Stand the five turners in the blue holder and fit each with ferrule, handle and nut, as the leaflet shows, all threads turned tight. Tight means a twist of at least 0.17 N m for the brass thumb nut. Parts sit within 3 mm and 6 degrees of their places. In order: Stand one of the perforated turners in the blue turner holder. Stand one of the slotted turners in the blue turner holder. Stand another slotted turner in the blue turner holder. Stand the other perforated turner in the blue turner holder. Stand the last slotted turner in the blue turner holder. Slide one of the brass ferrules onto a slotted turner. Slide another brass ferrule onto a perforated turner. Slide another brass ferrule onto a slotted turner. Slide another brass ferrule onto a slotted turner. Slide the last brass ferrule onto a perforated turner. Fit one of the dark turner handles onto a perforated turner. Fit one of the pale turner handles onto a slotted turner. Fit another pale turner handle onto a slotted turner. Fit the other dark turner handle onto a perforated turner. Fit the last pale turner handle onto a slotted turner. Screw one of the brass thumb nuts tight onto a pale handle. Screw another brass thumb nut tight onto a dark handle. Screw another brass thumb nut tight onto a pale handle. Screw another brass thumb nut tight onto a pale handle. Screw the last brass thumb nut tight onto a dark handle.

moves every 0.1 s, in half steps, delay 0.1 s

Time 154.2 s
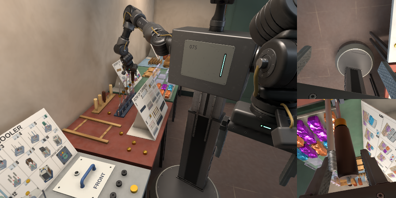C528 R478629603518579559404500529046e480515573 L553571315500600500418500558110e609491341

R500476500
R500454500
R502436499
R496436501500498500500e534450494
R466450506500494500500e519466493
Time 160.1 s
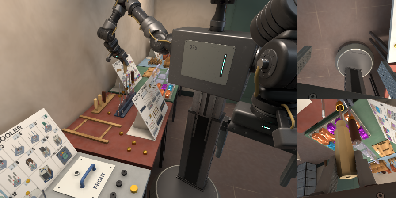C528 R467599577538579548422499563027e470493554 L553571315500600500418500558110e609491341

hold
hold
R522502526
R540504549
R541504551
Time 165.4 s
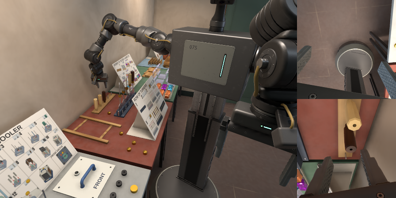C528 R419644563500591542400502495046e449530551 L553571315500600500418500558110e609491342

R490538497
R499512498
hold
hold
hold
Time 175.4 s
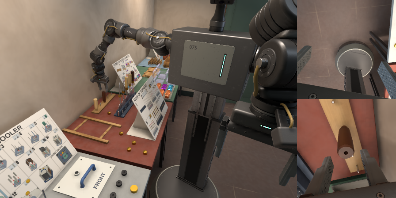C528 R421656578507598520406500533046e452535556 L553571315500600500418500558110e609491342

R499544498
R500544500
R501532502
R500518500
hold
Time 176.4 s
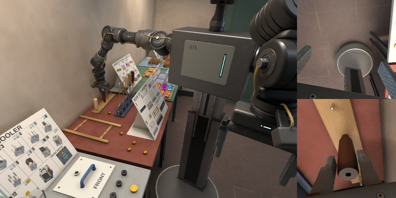C528 R420665577507598520406500533029e448543552 L553571315500600500418500558110e609491342

hold
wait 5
R500478500
R502454499
R504434500
R511430494498504501500
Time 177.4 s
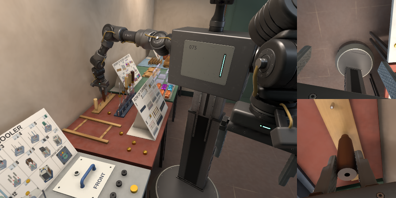C528 R420661577507598520406500533028e449540553 L553571315500600500418500558110e609491342

R529418481498520501500e543432535
R547412467496536501500e556426541
R564406459496550501500
R572406454498556501500
R575404450497560499500
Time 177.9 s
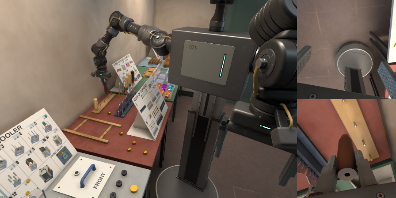C528 R429641572509598516415499553028e461523562 L553571315500600500418500558110e609491342

R575404448497560499500
R573404451499560496500
R573406451499560496500
R573406451499558496500
R568414453500552496500
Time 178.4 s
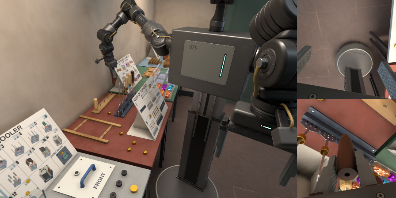C528 R447616559516598509452499588028e479505568 L553571315500600500418500558110e609491342

R554430462500536496500
R539450473500520496500
R520476484499508498500
R506494493
R498500501
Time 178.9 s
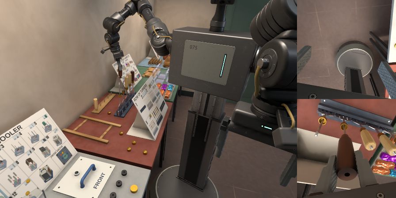C528 R459601551520598506477499597028e491495568 L553571315500600500418500558110e609491342

hold
hold
R513500501
R524502506
R524504506
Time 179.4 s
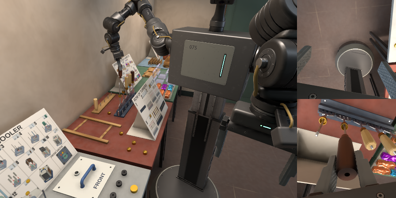C528 R460601551520598505477499597028e491494568 L553571315500600500418500558110e609491342

R517506504
R507506502
R503508501
R500512500
R500512500
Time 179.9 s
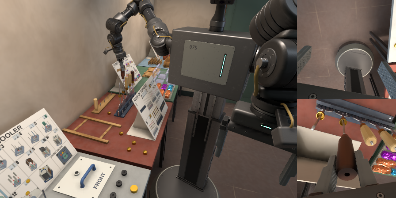C528 R463602552520598505477500597028e494495569 L553571315500600500418500558110e609491342

R500508500
hold
hold
hold
R500512500
R500526500
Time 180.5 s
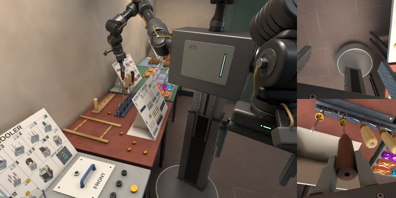C528 R463604552520598505477500597028e493496569 L553571315500600500418500558110e609491342

R500550500
R500566500
R500578500
R498580501e467558515
R500568500
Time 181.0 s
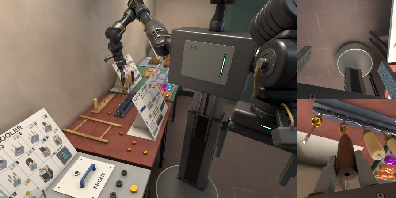C528 R463617552520598505477500597028e486505572 L553571315500600500418500558110e609491342

R502552499
R502534499500500500500
R500520500
R500510500
hold
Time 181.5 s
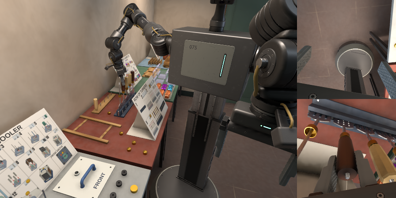C528 R463630552520598505477500597028e481514573 L553571315500600500418500558110e609491342

hold
R500500500500500500517
hold
hold
hold
hold
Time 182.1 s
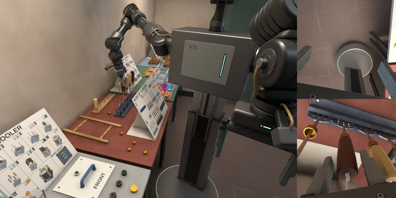C528 R463630552520598505477500597045e480514573 L553571315500600500418500558110e609491342

hold
hold
hold
R500480500
R500456500
R503440501
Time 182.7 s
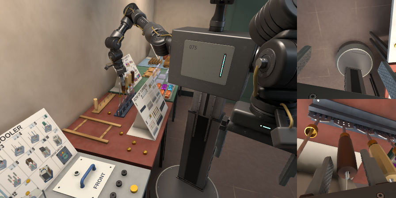C528 R463627552520598505477500597045e481513573 L553571315500600500418500558110e609491342

R497440499
R472470493499502503500
R439506491500502504500
R414546487498504507500
R401568486498504511500
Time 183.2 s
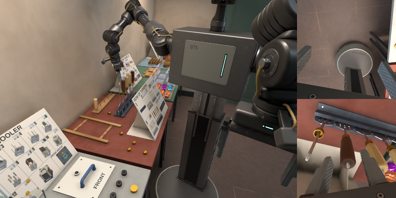C528 R456620551518598504478500598045e482508571 L554571315500600500418500558110e609491342

R398578485499506513500
R401576486499506513500
R402574484497506514500
R402576484497506516500
R403574485499506515500
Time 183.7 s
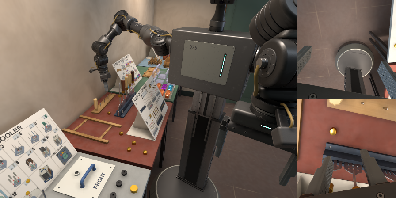C528 R431639547508600501484500599045e465523566 L553571315500600500418500558110e609491342

R407570486499504513500
R425556488499502509500
R450538491500502506500
R475520497
hold
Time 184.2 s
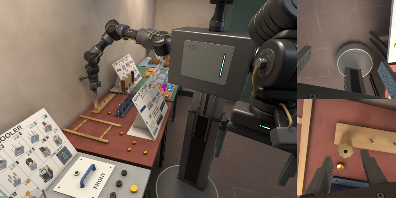C528 R412654544500600500487500599045e453537557 L553571315500600500418500558110e609491342

hold
hold
hold
R498512501
R496526500
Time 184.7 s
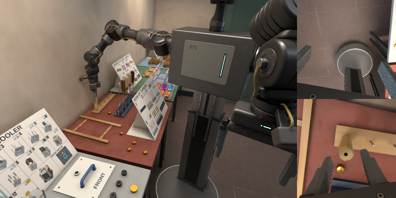C528 R412654544500600500487500599045e452538556 L553571315500600500418500558110e609491342

R497540499
R500546500
R500542500
R500532500
R500516500
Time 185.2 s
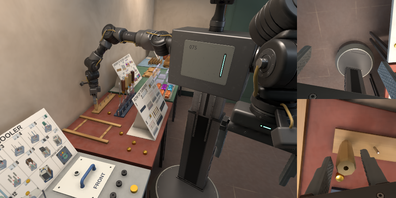C528 R411664544500600500487500599045e448543552 L553571315500600500418500558110e609491342

hold
hold
R502500499500500500460
R502500499500500500460
R502500499500500500460
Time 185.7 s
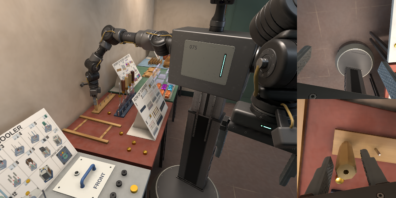C528 R411665544500600500487500599045e447544551 L553571315500600500418500558110e609491342

R501500502500500500461
hold
hold
hold
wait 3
R500478500
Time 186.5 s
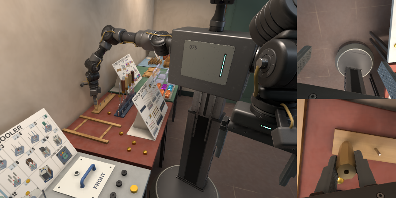C528 R411665544500600500487500599027e447544551 L553571315500600500418500558110e609491342

R500454500
R504436499
R512430498e532466535
R531420492e544458543
R551412489499502498500e558446551
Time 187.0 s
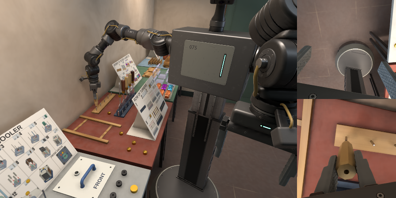C528 R413652544499600500487499599027e452538556 L553571315500600500418500558110e609491342

R569406485
R577406484499502498500
R581404482
R582404484500502500500
R581404482499502498500
